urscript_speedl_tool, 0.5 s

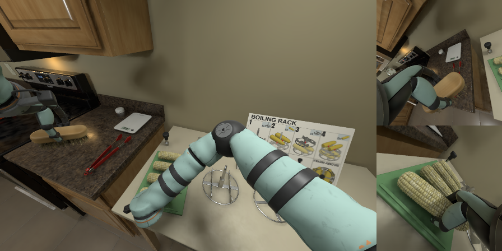R -95 558 240, 5 100 -1, 19 0 98, 5, tips 15 29 102, 18 52 103, 4 42 99. L -332 213 257, 0 100 0, 42 0 -91, 37, tips 12 -13 105, 17 -62 105, 3 -63 105. Base. Camera 1448, 0 60 80, 100 -1 0

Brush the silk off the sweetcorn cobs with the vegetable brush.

speedl(in_tool([0.000, 0.000, 0.000, 0.00, 0.00, 0.00]), a=5) # right
rq_move(125) # right
set_thumb([-0.005, -0.049, 0.005]) # right
set_index([0.000, 0.047, 0.006]) # right
set_middle([0.001, 0.045, 0.011]) # right
speedl(in_tool([0.000, 0.000, 0.000, 0.00, 0.00, 0.00]), a=5) # left
rq_move(186) # left
set_thumb([0.000, 0.000, 0.000]) # left
set_index([0.000, 0.000, 0.000]) # left
set_middle([0.000, 0.000, 0.000]) # left
set_base([0.000, 0.000, 0.000])
